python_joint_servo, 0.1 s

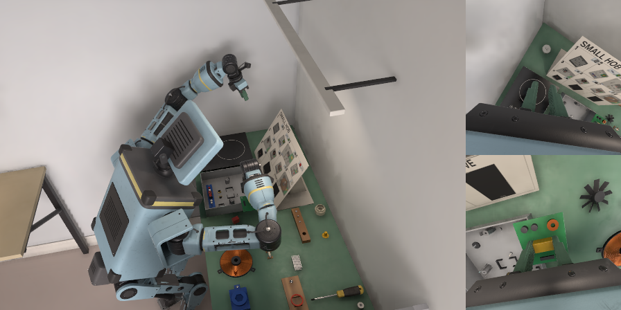R joints 123 35 -79 112 94 -101 96, 463 -129 93, 0 -1 -100, -31 -95 1, 35. L joints 152 25 -84 49 91 -105 25, 663 270 352, 29 -1 -96, 0 -100 1, 22. Torso joints 306. Base. Camera -58 -1140 1454, 30 67 -68, 88 -47 -8
right.servo_j([2.149, 0.604, -1.371, 1.963, 1.637, -1.760, 1.684])
right.gripper.move(0.035)
left.servo_j([2.655, 0.441, -1.466, 0.853, 1.595, -1.827, 0.430])
left.gripper.move(0.022)
torso.move(0.306)
base.move(0.000, 0.000, 0.000)

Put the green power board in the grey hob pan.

right.servo_j([2.158, 0.472, -1.393, 1.873, 1.619, -1.740, 1.724])
right.gripper.move(0.000)
left.servo_j([2.655, 0.442, -1.465, 0.854, 1.595, -1.828, 0.431])
